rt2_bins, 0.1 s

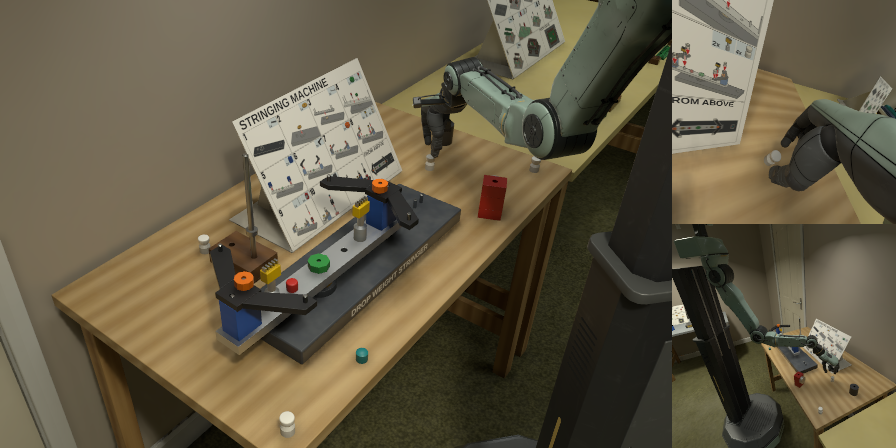R 696 71 79, -1 -1 -100, 100 -3 -1, 22, tips 20 27 149, 20 85 150, 8 53 89, -14 48 79. Base. Camera -672 580 895, 79 -16 -59, -19 -98 1

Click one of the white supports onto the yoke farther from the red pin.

0 131 126 127 129 128 126 207 128 128 128 128 128 128 128 128 128 128 128 128 128 128 128
